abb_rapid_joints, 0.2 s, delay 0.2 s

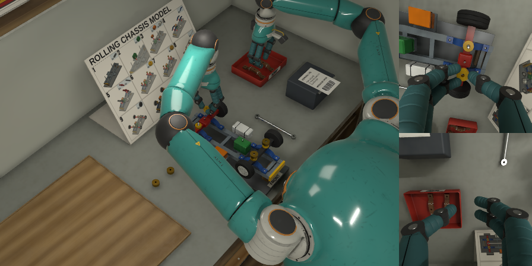R joints 110 79 -71 87 101 -98 -60, 546 -329 142, 0 0 -100, -8 100 0, 27, tips 0 -23 145, 12 21 147, -12 22 147. L joints 126 29 -78 67 -76 95 81, 535 -49 145, -1 0 -100, 97 25 -1, 9, tips 0 12 145, 12 -15 146, -12 -13 146. Torso joints 408. Base. Camera -257 808 1315, 46 -49 -74, -73 -68 -1
T_ROB_R: MoveAbsJ [109.5,78.5,-70.8,86.9,101.3,-98.0,-60.0], vmax, fine, tool0;
T_ROB_R: g_MoveTo 27.0;
T_ROB_R: Set_thumb [0.0,-22.6,145.4];
T_ROB_R: Set_index [11.5,21.4,146.7];
T_ROB_R: Set_middle [-11.5,21.5,146.5];
T_ROB_L: MoveAbsJ [126.5,28.9,-77.8,67.3,-75.8,94.6,80.6], vmax, fine, tool0;
T_ROB_L: g_MoveTo 9.1;
T_ROB_L: Set_thumb [0.0,12.1,144.8];
T_ROB_L: Set_index [11.5,-15.0,146.3];
T_ROB_L: Set_middle [-11.5,-13.3,145.7];
Set_torso [407.9];
Set_base [0.0,0.0,0.0];

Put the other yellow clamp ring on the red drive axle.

T_ROB_R: MoveAbsJ [109.5,78.6,-70.8,86.9,101.3,-97.9,-60.1], vmax, fine, tool0;
T_ROB_R: g_MoveTo 27.1;
T_ROB_R: Set_thumb [0.0,-22.0,145.4];
T_ROB_R: Set_index [11.5,21.6,146.7];
T_ROB_R: Set_middle [-11.5,21.6,146.5];
T_ROB_L: MoveAbsJ [126.0,25.3,-78.4,64.2,-76.7,93.2,80.7], vmax, fine, tool0;
T_ROB_L: g_MoveTo 0.0;
T_ROB_L: Set_thumb [0.0,3.0,140.3];
T_ROB_L: Set_index [11.5,-4.9,142.3];
T_ROB_L: Set_middle [-11.5,-8.3,144.6];
Set_base [-0.1,0.1,0.0];
